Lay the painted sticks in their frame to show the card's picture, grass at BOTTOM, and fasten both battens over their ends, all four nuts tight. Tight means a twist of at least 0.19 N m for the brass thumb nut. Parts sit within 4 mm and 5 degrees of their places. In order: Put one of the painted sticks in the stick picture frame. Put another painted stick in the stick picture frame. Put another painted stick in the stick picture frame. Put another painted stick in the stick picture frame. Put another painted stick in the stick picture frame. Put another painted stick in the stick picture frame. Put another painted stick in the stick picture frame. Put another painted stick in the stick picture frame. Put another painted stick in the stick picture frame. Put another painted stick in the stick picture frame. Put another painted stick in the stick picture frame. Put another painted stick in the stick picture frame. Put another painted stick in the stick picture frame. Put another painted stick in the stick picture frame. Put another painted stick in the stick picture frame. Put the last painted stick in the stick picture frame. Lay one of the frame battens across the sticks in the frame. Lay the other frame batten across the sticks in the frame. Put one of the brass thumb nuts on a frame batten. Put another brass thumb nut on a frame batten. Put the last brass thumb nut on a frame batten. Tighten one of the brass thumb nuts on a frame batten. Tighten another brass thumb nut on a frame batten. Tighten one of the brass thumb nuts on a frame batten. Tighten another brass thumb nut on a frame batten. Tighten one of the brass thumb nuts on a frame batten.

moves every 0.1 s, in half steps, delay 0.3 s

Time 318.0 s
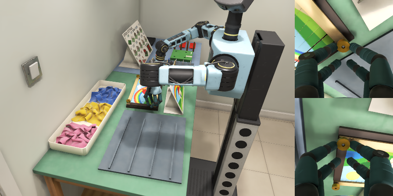C534 R518684598492600500496500400021t518482631i519518631m481513630r481487630e592607624 L509684517493600495562500421020t519517631i519481631m481487630r481514630e505601449

R504498498t500498500i500501500m500504501r500497501 Lt500501500i500499500m500500499r500501500
Rt500496500i500504500m500506501r500495501 Lt500503500i500497500m500498500r500503500
Rt500495501i500505500m500507501r500493501 Lt500505500i500495500m500495500r500505500
hold
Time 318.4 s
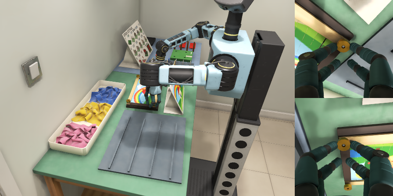C534 R519685599492600502479500402021t518482631i519518631m481512629r481488629e592608624 L508684517492600496548501412021t519518631i519481632m481486630r481515630e505600448

Rt500498500m500506501r500494501 L501500498i500498500m500495501r500504501
Rm500505501r500495501 Lt500502500m500496501r500504501
R502498497500496500500r500496501 L501500498500496500500m500496501r500504501
R501498494500474500500m500503501e497494501 L505500496500474500500
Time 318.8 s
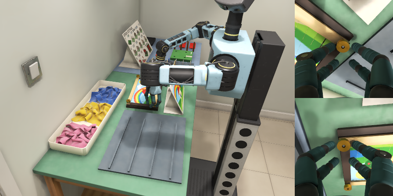C534 R519685599492600502480500402030t518477631i519523631m481518630r481482630e592608624 L509684517492600496548501412030t519522631i519476632m481482630r481519630e505600448

R502498489500448500500r500498500 L507498492500448500500
R502498485500414500500 L511498488500414500500m500498500
R504498481500388500500r500499500 L515498486500388500500r500501500
R508498482500374500500 L519498488500374500500
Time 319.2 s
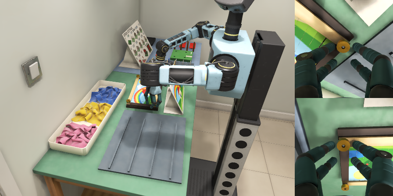C534 R519685599492600501489500401031t518477631i519523631m481522631r481478631e592607624 L509684517492600496556501417031t519523631i519476632m481478631r481522631e505601449

R511498481500370500500 L521498491500370500500
R515498486500368500500 L523498497500370500500e501508503
R517498487500368500500e497496501 L522498499500368500500
R519496490500368500500e497494501 L519498504500368500500
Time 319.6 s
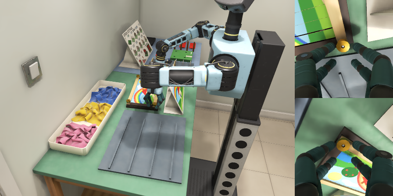C534 R519685596493600496546500411031t518477631i519523631m481523631r481477631e592607624 L511684516496600492593500462032t519524631i519476632m481477631r481523631e505602448

R520498493500368500500e497494501 L517498507500368500500
R520498498500370500500e496496500 L515500511500370500500
R520498502500370500500 L514500512500370500500
R519496506500368500500 L512500516500368500500
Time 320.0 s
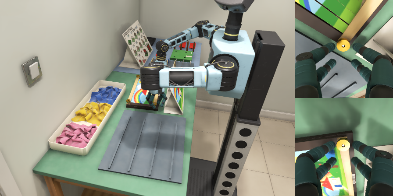C534 R522684593499600492599500484031t518477631i519523631m481523631r481477631e592606624 L515683516504600492585500552032t519524631i519476632m481476631r481523631e505604447

R517498510500368500500 L506500517500368500500
R514498512500368500500 L502500517502368501500
R510500515500368500500 L497500517502368501500
R507500516500368500500 L494498515503368499500
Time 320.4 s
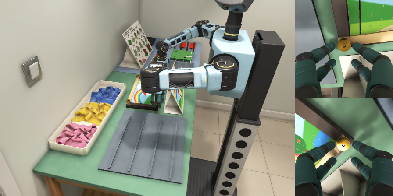C534 R526684594505600494578500562031t518477631i519523631m481523631r481477631e591606624 L517684519509600498520501598032t519524631i519476632m481476631r481523631e505606447

R504500516500370500500 L489498515501370498500
R500498516500370500500e497496501 L487498511500370500500
R495498516500368500500e493490500 L484500507500368500500
R491498516500368500500 L484500504500368500500
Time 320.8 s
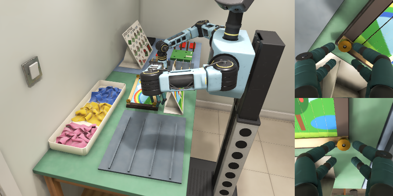C534 R528684597508600499507500600031t518477631i519523631m481523631r481477631e591606624 L516684522507600506441500580032t519524631i519476632m481476631r481523631e506609446

R488498514500368500500 L481500501500368500500
R485500510500370500500 L483500497500368500500e502508501
R484500507500372500500 L483500493500372500500e501506498
R487500502500390500500 L486500492502390501500
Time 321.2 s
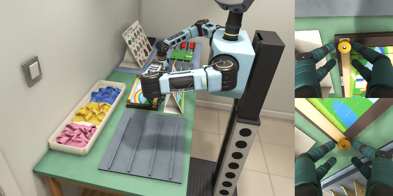C534 R527684601506600505431500572031t518477631i519523631m481523631r481477631e591605624 L513684524501600509401500510032t519524631i519476632m481476631r481523631e506611445

R489498498502412501500 L491500492502414501500
R494498499502448501500 L495500493500448500500
L499500495500476500500
R501498498500494500500
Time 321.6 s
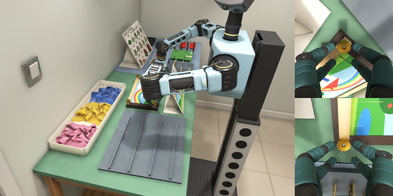C534 R524685603501600507400501505031t518477631i519523631m481523631r481477631e591605624 L510684523495600508420500439032t519524631i519476632m481476631r481523631e506612445

hold
hold
R502496497 L503498499
R503496495t500504500i500495500m500495500r500504500 Lt500494499i500507499m500504500r500495500
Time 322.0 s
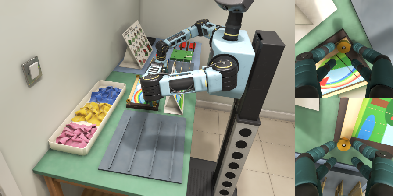C534 R523685603499600508401500489031t518477631i519523631m481523631r481477631e591605624 L509684522493600507432500427032t519524631i519476632m481476631r481523631e506613445

hold
Rt500504500i500495500m500495500r500505500 Lt500495500m500504500
Rt500501500i500498500m500498500r500501500 Lt500501500i500503500m500504500r500496500
Rt500505498i500491497m500492497r500508497 Lt500497499i500506498m500505499r500495498
Rt500510496i500483493m500484493r500515494 Lt500490496i500515494m500514495r500486494
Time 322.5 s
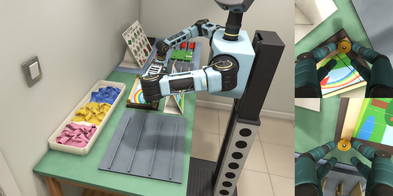C534 R523684603499600508401500489025t518479631i519521631m481520631r481479631e591605624 L509684522493600507431500427024t519520631i519480631m481479631r481521631e506613445

Rt500513495i500478491m500479491r500520492 Lt500484494i500523490m500521491r500479491
Rt500510496i500480492m500485493r500514494 Li500521490m500517492r500483492
R502496497500504500500t500511496m500492497r500508497 L503498499500504500500i500521492m500510496r500490496
R506496497500526500500t500510497i500483493m500495498r500505498 L504498500500526500500t500488496i500518493m500505498r500495498
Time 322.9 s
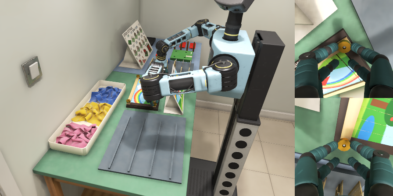C534 R523684603499600508401500489019t518483630i519518631m481513629r481486629e591605624 L509684523493600507431500427020t519519631i519483631m481484630r481515629e506613445

R509496496500552500500t500509498i500484494m500497499r500504499 L508498502500552500500t500489497i500516494m500503499r500497499
R515496495500586500500t500508498i500485495m500498499r500503499 L512498503500586500500t499490497i500514495m500501500r500498500
R518496492500612500500t500507498i500487496m500499500r500502500 L517498503500612500500t499491497i500513495m500501500r500499500
R519498488500626500500t501506498i500488496m500500501r500500501 L521498500500626500500t499492498i500511496m500499501r500501501
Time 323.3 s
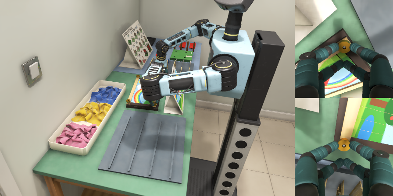C534 R523684603500600508400500494018t518483630i519517630m481505626r481493627e591605624 L509684523494600507428500431018t519518630i519484631m481493626r481505626e506613445

R518498485500630500500t501504499i500490497m500502501r500498501 L522498499500630500500t500494498i500510497m500498501r500502501
R514498483500630500500t501503499i500492497m500503501r500496501e496498500 L522498494500632500500i500508497m500497501r500503501
R512498479500632500500t500501500i500493498m500505502r500495502 L521498491500632500500t500495499i500507498m500496502r500504502
R508496477500632500500i500495499m500505502r500495502 L519498488502632501500i500506498m500496501r500504501e498484508
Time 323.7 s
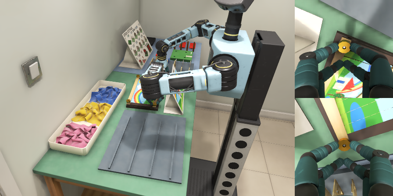C534 R526684601504600506416500554019t518484630i519518631m481506627r481492627e591605624 L511684524499600509401500487018t518518631i519483631m481492627r481506627e506612445

R504496477500632500500 L516498484500632500500t500495499
R500496479500630500500t500501500 L514498480500632500500r500502501
R498498480500630500500i500494498m500502500r500498500 L510500478500632500500t500496499m500498501r500502501
R492498482500632500500i500495498 L504500477500630500500m500499500
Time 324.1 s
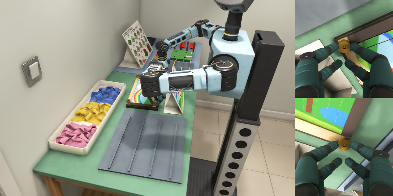C534 R528684598508600501483500599020t519483630i519519631m481510629r481488629e591605624 L515684523506600507423500564019t519519631i519483631m481489629r481510629e506610446

R489498482500632500500t500501499m500502500r500498500 L500500477500630500500
R486498485500632500500m500501500r500499500 L497500477500632500500
R484500488500632500500t500503499i500493498m500498500r500502500 L493500480500632500500
R483498493500632500500t500506498i500490497m500494498r500506498e496496500 L489500482500632500500t500495498r500499499
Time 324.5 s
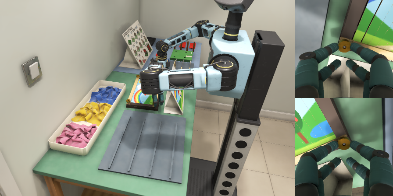C534 R527684595506600495561500579020t519482631i519518631m481513630r481486630e592606624 L516684520509600500496500600019t519519631i519483631m481487629r481512629e505607446

R483498497500632500500t500509497i500486495m500490496r500510496 L488500484500632500500m500501500
R483498502500632500500 L486498488500632500500i500507498
R485500505500632500500i500488496m500495498r500505498 L484498491500632500500t500495498i500509497m500502499r500498499
R488498509500630500500t500508498i500490497m500499500r500501500 L483498497500630500500t499494498i500511496m500503499r500497499
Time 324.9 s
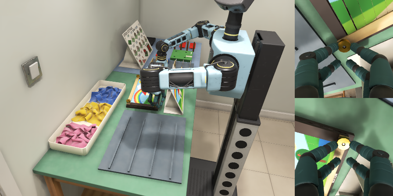C534 R524684593501600492600500508019t519482631i519517631m481512629r481486630e592606624 L515684517506600494571500570019t519518631i519483631m481487629r481512629e505606447

R490500513500630500500t500507498i500491497m500501501r500499501 L484500500500630500500m500503499
R494498515500632500500i500492498 L484498504500632500500i500512496m500503499r500497499
R497498517500630500500t500506498i500494498m500502501r500498501 L486498508500630500500e500482512
R501500514501612498500t500505499i500495498m500503501r500497501 L491498508500612500500i500511497m500501500r500499500
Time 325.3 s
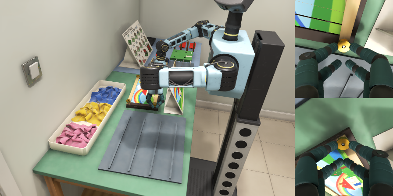C534 R520684594495600494573500432018t518482630i519516631m481506627r481492627e592606624 L512684515500600491600500495019t519517630i519482631m481488629r481511628e505603448

R503500511501588498500m500503501r500497501 L494498506502588501500
R504498505502552501500t500504499i500496499m500503501r500497501 L498498503502552501500t500495499i500510497m500499501r500501501
R504498500502524501500t500503499i500497499 Lt500497499i500508497
R504500498500506500500t500501500i500499500m500499500r500501500 L503498499500506500500t500499500i500503499m500499500
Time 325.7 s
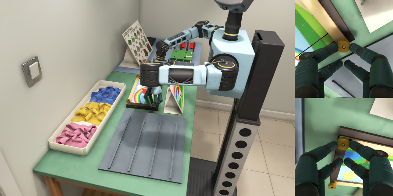C534 R518684598492600499503500400019t518482631i519517631m481508628r481490628e592607624 L509684517493600494567500426019t518517630i519482631m481491628r481508628e505601449

R504500498t500499500i500501500m500500499r500500499 Lt500501500i500499500r500501500
Rt500497500i500503500m500502500r500498500 Lt500503500i500497500m500497500r500503500
Rt500495500i500505500m500505500r500495500 Lt500505500i500495500m500495500r500505500
hold
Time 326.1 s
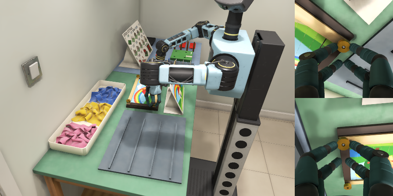C534 R519684599492600502479500402020t518481631i519518631m481510629r481488629e592607624 L509684518492600496548500412019t518517630i519482631m481490629r481509628e505600449

Rt500498500m500508501r500494501 Lt500502500m500494501r500506501
Rm500508502r500494502 Lt500501500m500493502r500508502
R502498497500496500500t501500500i500501500m500508502r500494502 L502500497500496500500t500501500m500493502r500508502
R501498494500474500500r500495501 L503500495500474500500m500494502r500507502
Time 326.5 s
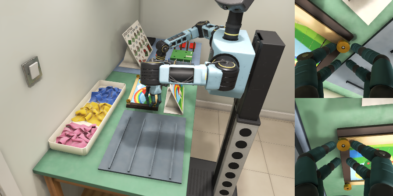C534 R519684599493600502479500402028t518477631i519522631m481513629r481485629e592607624 L509684518492600496548500412028t518522631i519478631m481486628r481513628e505600449

R502496489500448500500m500504501r500496501 L507500492500448500500
R502496485500414500500 L510498490500414500500r500503501
R504496481500388500500 L514498487500388500500m500498500
R506498481502374501500e497496501 L519498488500374500500
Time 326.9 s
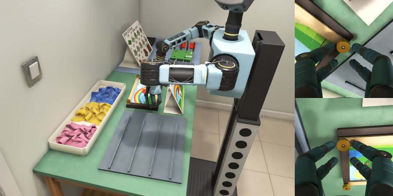C534 R519684599493600501484500401030t518476631i519523631m481521630r481479631e592607624 L509684517492600495552500415031t518523631i519476631m481479630r481520630e505600449

R511498481500370500500e493492500 L522498490500370500500m500499500r500501500
R516498484500368500500 L522498494500368500500
R519498488500368500500 L520498498500368500500
R519498490500368500500 L520498502500368500500
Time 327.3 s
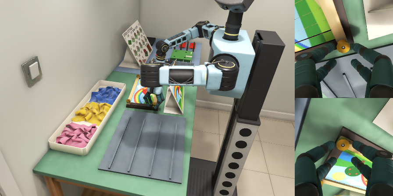C534 R519684596493600497546500411031t519476631i519523631m481523631r481477631e592607624 L511684516497600492592500462031t518523631i519476631m481477631r481523631e505602448

R519498495500370500500 L519498506500370500500
R518498497500370500500 L516498512500370500500e501510498
R521500500500368500500 L513500514500368500500e501510498
R519500504500368500500 L509500517500368500500e501510498
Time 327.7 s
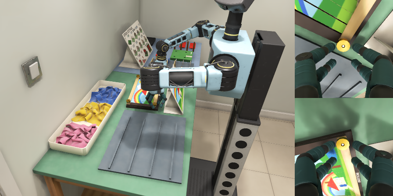C534 R522684593498600493597500474031t519476631i519523631m481523631r481477631e592606624 L514684516504600492590500543031t518523631i519476631m481476631r481523631e505605447

R517500510500368500500 L506500517500368500500e501510498
R514498512500368500500 L502500517500370500500
R512498516500368500500 L497500517500370500500
R507498516500368500500 L494500515500368500500
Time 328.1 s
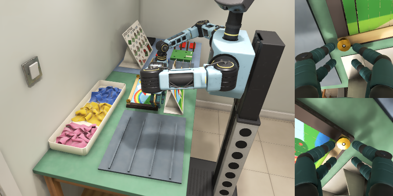C534 R526684593504600494584500554031t519476631i519523631m481523631r481477631e592606624 L516684519509600497530500596031t518523631i519476631m481476631r481523631e505607447

R504498516500370500500e497492501 L492500514500368500500
R500498516500370500500 L489498512500368500500
R497498517500370500500 L485498510502368501500
R492498514500368500500 L484500504502368501500
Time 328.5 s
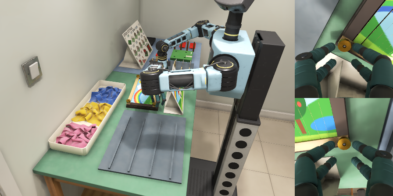C534 R528684596507600498527500596031t519476631i519523631m481523631r481477631e592606624 L516684522508600503459500591031t518523631i519476631m481476631r481523631e506609446

R489500512500368500500 L482500499500370500500
R486500508500368500500 L482498494500370500500
R485500505502372501500 L483498493500372500500
R485498503502390501500 L486498492500388500500e501506498
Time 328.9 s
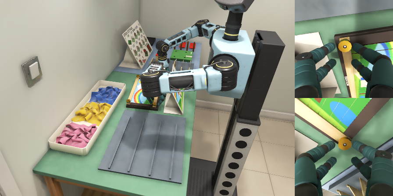C534 R528684600506600504439500579031t519476631i519523631m481523631r481477631e591605624 L513684524502600509402500521031t518523631i519476631m481476631r481523631e506611446

R488498500502414501500 L491500492502412501500
R492498498500448500500 L497500494502448501500
R497498498500476500500 L500500496
L501498498500494500500
